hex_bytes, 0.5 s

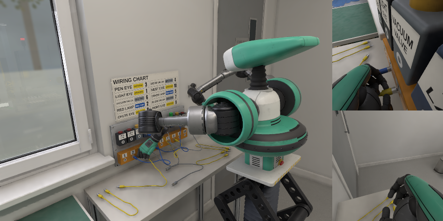R 238 383 1275, -6 85 53, 99 0 10, 10, tips 17 29 106, 17 65 108, 6 43 74, -10 40 66, -21 39 59. L -163 582 1110, -21 88 43, 69 -18 71, 0, tips 14 -36 106, 18 -57 108, 6 -45 63, -10 -43 56, -22 -42 51. Base. Camera 666, -1 27 96, 100 5 0

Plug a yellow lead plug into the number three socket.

800800800800800800E368008008008008008008008008008008008008008008008357FE81C800800800FFF800800800800800800800800800800800800800800800800800800
